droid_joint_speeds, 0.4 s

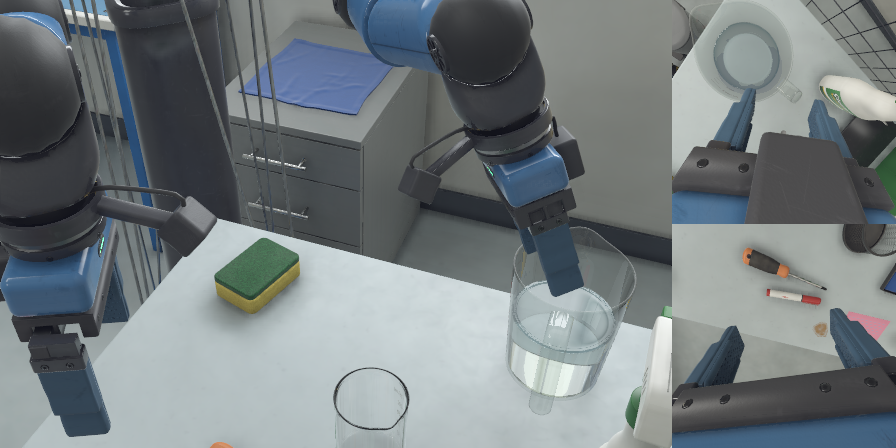R joints 0 49 65 0 -114 108, 683 -215 1144, 0 0 -100, 95 -31 0, 94. L joints -10 39 74 -20 -101 80, 688 179 1105, 24 29 -93, 95 -28 16, 60. Torso joints 819. Camera 1092 -190 1568, -72 29 -63, 38 92 -2

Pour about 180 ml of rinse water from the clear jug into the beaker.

[0.00, 0.00, 0.00, 0.00, 0.00, 0.00, 0.00, -0.23, -0.14, -0.09, -0.43, 0.34, -0.25, 0.52, 0.000]
